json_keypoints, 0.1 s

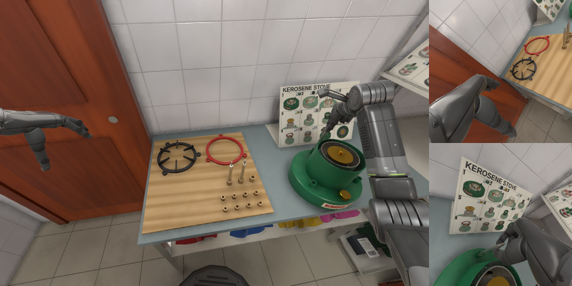R 603 -389 222, 3 -1 -100, 92 -40 3, 1, tips 15 34 124, 16 56 126, 6 44 66, -10 41 58, -22 41 53. L 333 417 313, 0 0 -100, -97 26 0, 96, tips 15 12 123, 21 -106 124, 4 -106 125, -13 -107 122, -28 -104 102. Base. Head 5 45. Camera 72 8 632, 70 6 -71, 9 -100 0
{"right": {"points": [599.2, -388.0, 342.2, 593.1, -384.8, 222.0, 612.8, -393.4, 222.7], "thumb": [15.2, 33.5, 124.4], "index": [16.0, 56.1, 125.9], "middle": [6.4, 43.9, 65.9], "ring": [-10.4, 41.3, 58.2], "little": [-21.8, 41.1, 52.9]}, "left": {"points": [332.5, 416.5, 432.7, 277.1, 431.5, 312.4, 389.2, 401.6, 313.0], "thumb": [15.0, 12.0, 123.1], "index": [21.1, -105.7, 124.2], "middle": [4.0, -106.2, 125.3], "ring": [-12.5, -106.9, 121.5], "little": [-28.1, -104.4, 102.2]}, "base": [0.0, 0.0, 0.000], "head": [0.087, 0.787]}

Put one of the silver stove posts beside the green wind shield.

{"right": {"points": [599.1, -388.5, 336.4, 593.5, -385.5, 216.2, 612.2, -393.6, 216.8], "thumb": [15.8, 39.7, 122.7], "index": [16.8, 50.1, 124.0], "middle": [6.3, 43.8, 65.7], "ring": [-10.6, 41.5, 58.1], "little": [-21.3, 40.6, 53.1]}, "left": {"points": [332.6, 416.3, 432.7, 277.2, 431.3, 312.4, 389.3, 401.4, 313.0], "index": [21.1, -105.6, 124.2]}}
